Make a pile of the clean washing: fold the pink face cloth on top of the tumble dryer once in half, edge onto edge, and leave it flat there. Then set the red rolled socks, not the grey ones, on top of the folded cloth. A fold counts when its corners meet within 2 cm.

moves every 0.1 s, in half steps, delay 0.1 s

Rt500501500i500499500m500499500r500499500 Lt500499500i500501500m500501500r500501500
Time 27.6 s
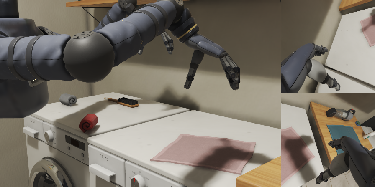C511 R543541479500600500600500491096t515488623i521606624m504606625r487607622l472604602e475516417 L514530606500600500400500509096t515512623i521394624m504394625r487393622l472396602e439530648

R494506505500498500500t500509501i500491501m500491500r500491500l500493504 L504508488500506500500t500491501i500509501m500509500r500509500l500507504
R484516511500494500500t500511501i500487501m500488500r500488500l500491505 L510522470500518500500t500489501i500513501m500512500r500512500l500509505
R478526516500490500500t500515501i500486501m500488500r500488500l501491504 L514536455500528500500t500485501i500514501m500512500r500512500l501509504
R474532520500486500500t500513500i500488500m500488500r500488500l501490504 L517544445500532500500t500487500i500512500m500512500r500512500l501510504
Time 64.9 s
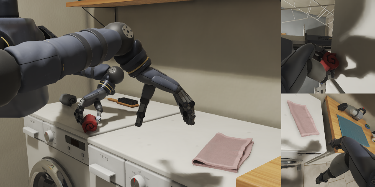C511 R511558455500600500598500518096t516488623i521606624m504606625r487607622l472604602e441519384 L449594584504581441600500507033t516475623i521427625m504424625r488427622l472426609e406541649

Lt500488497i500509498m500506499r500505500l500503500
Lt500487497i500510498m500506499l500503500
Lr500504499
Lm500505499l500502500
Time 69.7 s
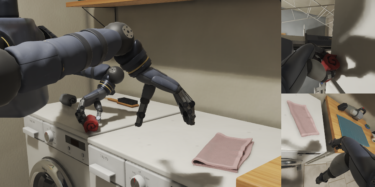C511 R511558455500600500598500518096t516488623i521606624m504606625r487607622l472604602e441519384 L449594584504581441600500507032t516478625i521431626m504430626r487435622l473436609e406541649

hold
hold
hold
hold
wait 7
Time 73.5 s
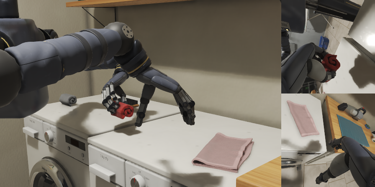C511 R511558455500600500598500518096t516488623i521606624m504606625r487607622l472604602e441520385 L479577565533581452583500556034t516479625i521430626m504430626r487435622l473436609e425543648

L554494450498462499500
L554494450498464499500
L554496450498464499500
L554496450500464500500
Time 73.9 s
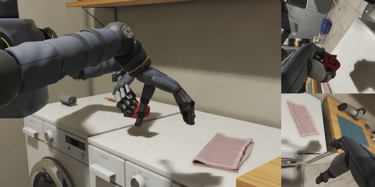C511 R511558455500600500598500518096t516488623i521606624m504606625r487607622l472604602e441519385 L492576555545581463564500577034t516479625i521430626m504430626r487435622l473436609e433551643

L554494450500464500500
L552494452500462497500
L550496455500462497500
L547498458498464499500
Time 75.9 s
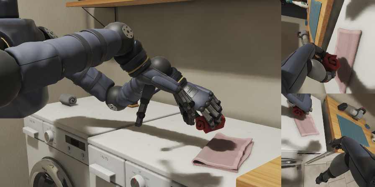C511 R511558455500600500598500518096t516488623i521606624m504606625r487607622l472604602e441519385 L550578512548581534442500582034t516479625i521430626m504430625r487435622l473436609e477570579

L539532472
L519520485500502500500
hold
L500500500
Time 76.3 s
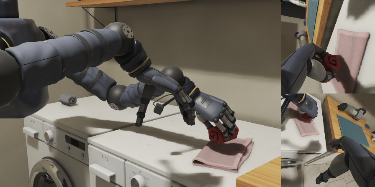C511 R511558455500600500598500518096t516488623i521606624m504606625r487607622l472604602e441519385 L557584507548581534443499582034t516480625i521430626m504430625r487435622l473436609e479568573

hold
Lt499492499i500504499m500502500
hold
hold
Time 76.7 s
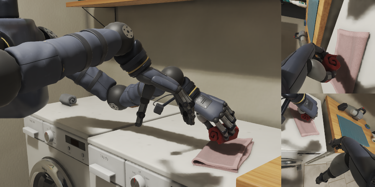C511 R511558455500600500598500518096t516488623i521606624m504606625r487607622l472604602e441519385 L557584507548581534443500582035t516480625i521430626m504430626r487435622l473436609e479568573

hold
hold
hold
hold
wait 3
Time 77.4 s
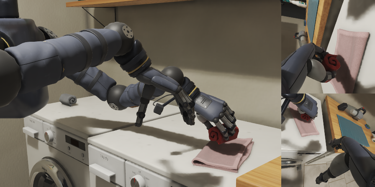C511 R511558455500600500598500518096t516488623i521606624m504606625r487607622l472604602e441519385 L557584507548581534443500582035t516480625i521430626m504430626r487435622l473436609e479568573

hold
hold
hold
hold
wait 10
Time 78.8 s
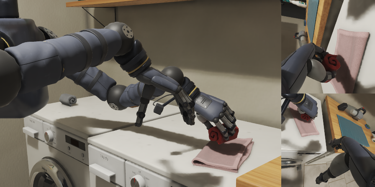C511 R511558455500600500598500518096t516488623i521606624m504606625r487607622l472604602e441519385 L557584507548581534443500582035t516480625i521430626m504430626r487435622l473436609e479568573

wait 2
L500512503
L501524506
L502530504
L502528501
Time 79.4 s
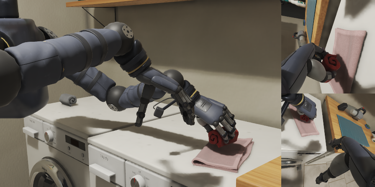C511 R511558455500600500598500518096t516488623i521606624m504606625r487607622l472604602e441519385 L558587507548581534443500582035t516480625i521430626m504430626r487435622l473436609e478569574

L500524500
L500518500t499492499
L500510500t499494499i499502499m500501499r500500499l499497500
Lt499497499i500499499m500499499r500495500l499492500
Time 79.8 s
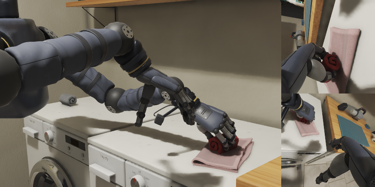C511 R511558455500600500598500518096t516488623i521606624m504606625r487607622l472604602e441519385 L558592508548581534443500582035t516480625i521430626m504430626r487435622l473435609e476571574

Lt499499499i500497499m500497499r500492500l500490500
Li500498500r501493500l500492500
Lr501495499
Lt499499499i500498500m501498499r501494499l500495500
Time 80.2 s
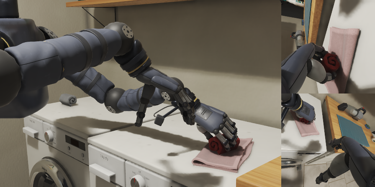C511 R511558455500600500598500518096t516488623i521606624m504606625r487607622l472604602e441519385 L558592508548581534443500582043t516483625i521425626m504425626r487427622l472425610e476571574

Lr500496500
Lt499501499i500496499m501496499r500496500l500495500
Lt499501500i499496500m500497500l500496500
Lt499503500i499495500m500495500r500496500l500495500
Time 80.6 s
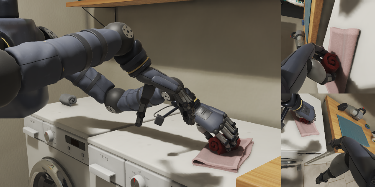C511 R511558455500600500598500518096t516488623i521606624m504606625r487607622l472604602e441519385 L558592507548581534443500582049t515485624i521421625m504421625r488421621l472420610e476571574

Lt500504500m500495500r500496500
Li500498500m500497500
Li501500500m500500501
Lt500503500i501497500m500499500r500497500l500496500
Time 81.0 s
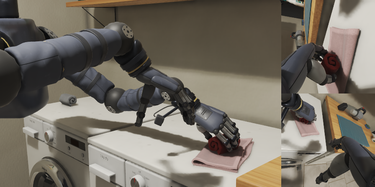C511 R511558455500600500598500518096t516488623i521606624m504606625r487607622l472604602e441519385 L558592507548581534443500582057t515489624i520417625m504416625r488417621l472416610e476571574

hold
hold
hold
Lt501504500i500497500m500497500r500496500l501498499
hold
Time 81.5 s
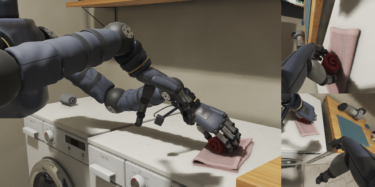C511 R511558455500600500598500518096t516488623i521606624m504606625r487607622l472604602e441519385 L558592507548581534443500582061t514491624i521415625m504415625r488415621l472412610e476571574

hold
hold
hold
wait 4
L497478500t500503500i500497500m500497500r500497500l499494498
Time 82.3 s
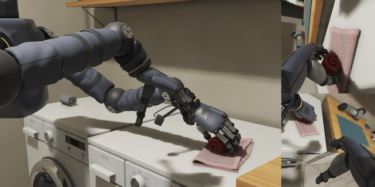C511 R511558455500600500598500518096t516488623i521606624m504606625r487607622l472604602e441519385 L558592507548581534443500582067t515495624i521412625m504412625r488411621l474413610e476571574

L497454500498498499500t500505500i500495500m500494500r500495500l499493498
L496428502l499493498
L489414504
L466414514
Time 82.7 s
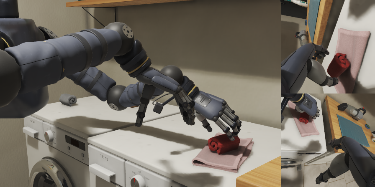C511 R511558455500600500598500518096t516488623i521606624m504606625r487607622l472604602e441519385 L557580508549581534442501582077t515499624i521407625m504407625r488407621l473407608e478569574

L444422527
L433432531
L434442533
L444454527
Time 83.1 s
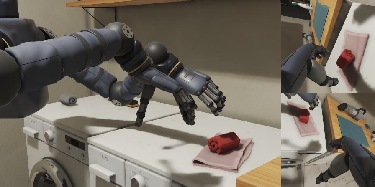C511 R511558455500600500598500518096t516488623i521606624m504606625r487607622l472604602e441519385 L544564513549581533443501582077t515499624i521407625m504406625r488406621l473407608e480566578

L457464520500500503500
L476480512
hold
hold
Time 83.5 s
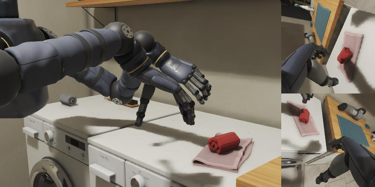C511 R511558455500600500598500518096t516488623i521606624m504606625r487607622l472604602e441519385 L537557516548581533443501582077t515499624i521407625m504406625r488406621l473407608e480565580

hold
hold
hold
hold
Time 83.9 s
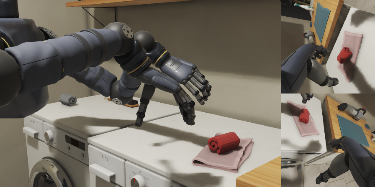C511 R511558455500600500598500518096t516488623i521606624m504606625r487607622l472604602e441519385 L537557516548581533443500582077t515499624i521407625m504406625r488406621l473407608e480565580

hold
hold
hold
hold
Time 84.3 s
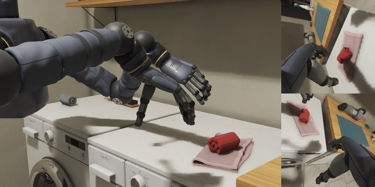C511 R511558455500600500598500518096t516488623i521606624m504606625r487607622l472604602e441519385 L537557516548581533443500582077t515499624i521407625m504406625r488406621l473407608e480565580

hold
hold
hold
hold
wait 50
done
